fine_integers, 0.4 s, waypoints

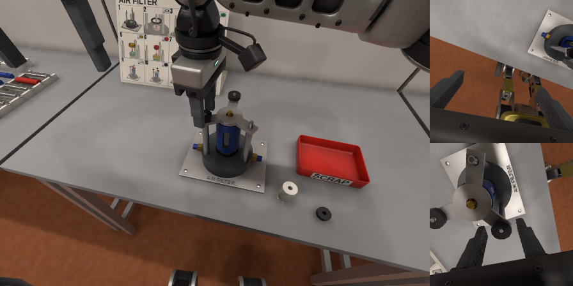R 396 51 181, 0 0 -100, -96 26 0, 45. L 331 229 314, 0 0 -100, 0 -100 0, 110. Base. Head 5 50. Camera 117 7 422, 64 6 -77, 9 -100 0
39553,5129,18121,-19048,24960,-33,4510,33134,22938,31436,31407,-5,-9,11000,0,0,0,861,8733

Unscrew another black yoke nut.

39530,5136,18130,-13825,28195,-42,4510,33132,22941,31435,31407,-4,-9,11000,-1,-2,-3,861,8712
